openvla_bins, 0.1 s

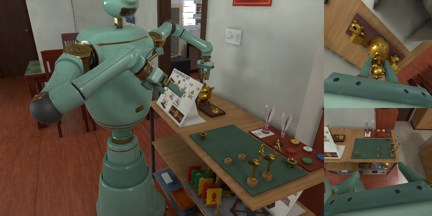R 31 -60 874, 68 51 52, 52 16 -84, 110. L 306 -217 1679, 2 91 42, -77 -25 58, 33. Base. Camera 720, -1 -91 -41

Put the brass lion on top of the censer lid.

128 128 128 128 128 128 255 128 130 129 128 128 128 0 128 128 128
